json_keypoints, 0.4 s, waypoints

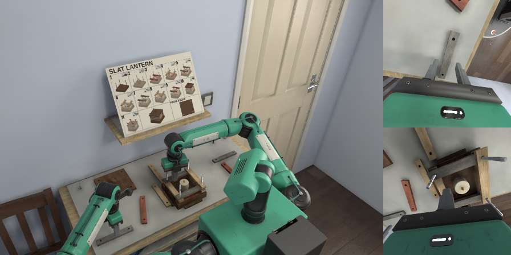R 500 46 117, -1 -2 -100, -18 -98 2, 0. L 422 378 66, -1 0 -100, -100 -6 1, 44. Base. Camera -385 572 1139, 67 -46 -58, -54 -84 4
{"right": {"points": [501.0, 47.9, 237.2, 502.0, 55.8, 117.0, 498.5, 36.1, 117.4]}, "left": {"points": [422.9, 378.6, 186.3, 390.4, 376.3, 66.5, 454.1, 379.9, 66.1]}, "base": [0.0, 0.0, 0.000]}

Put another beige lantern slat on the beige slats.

{"right": {"points": [521.4, 106.8, 183.1, 524.3, 114.9, 62.9, 517.5, 96.1, 63.2]}, "left": {"points": [420.6, 379.5, 164.9, 388.6, 380.6, 45.0, 452.4, 378.7, 44.9]}}
